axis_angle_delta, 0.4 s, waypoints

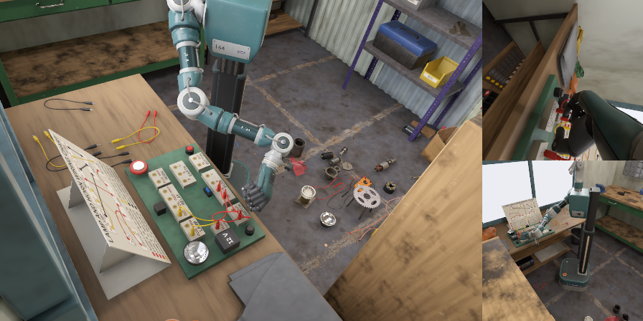R 527 188 849, 36 -68 -63, 89 46 1, 13, tips 18 28 106, 17 68 108, 6 44 74, -10 40 66, -21 39 60. Base. Camera 1211 182 1791, -67 -3 -74, -19 97 14

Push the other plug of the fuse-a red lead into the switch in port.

position: -1.8 -4.2 -0.6; rotation: 0.03 0.05 -1.00 13.5; gripper: 1.2; thumb: -0.1 -0.1 0.0; index: 0.0 -0.3 0.0; middle: 0.0 -0.1 0.0; ring: 0.0 0.0 0.1; little: 0.0 0.1 0.0
base: 0.0 0.0 -0.1
